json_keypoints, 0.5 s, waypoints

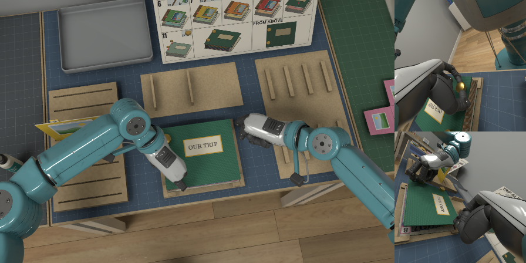R 525 -288 81, 14 32 -94, 61 72 33, 0, tips 21 44 80, 18 46 124, 6 43 74. L 463 -107 44, 0 0 -100, 72 70 0, 9, tips 17 -30 107, 22 -62 108, 6 -45 63. Base. Camera 275 -143 979, 29 -4 -95, -14 -99 0
{"right": {"points": [507.9, -326.0, 193.9, 518.4, -295.2, 78.0, 530.7, -280.8, 84.6], "thumb": [21.2, 43.8, 80.3], "index": [17.6, 45.6, 123.7], "middle": [6.3, 43.3, 74.4]}, "left": {"points": [462.1, -107.1, 164.4, 472.9, -96.9, 44.4, 452.4, -116.8, 44.3], "thumb": [17.2, -29.8, 106.6], "index": [21.9, -62.0, 108.3], "middle": [6.1, -44.7, 63.0]}, "base": [0.0, 0.0, 0.000]}

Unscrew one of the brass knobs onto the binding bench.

{"right": {"points": [508.1, -325.0, 194.3, 517.9, -295.2, 78.1, 530.2, -280.8, 84.5], "thumb": [20.8, 44.1, 80.8], "index": [17.5, 46.7, 124.6], "middle": [6.3, 43.3, 74.3]}, "left": {"points": [462.7, -105.0, 162.4, 462.6, -94.9, 42.4, 463.3, -114.8, 42.3], "thumb": [18.5, -39.1, 101.3], "index": [21.1, -46.9, 100.1], "middle": [6.1, -44.7, 62.9]}, "base": [-0.3, 0.2, 0.000]}
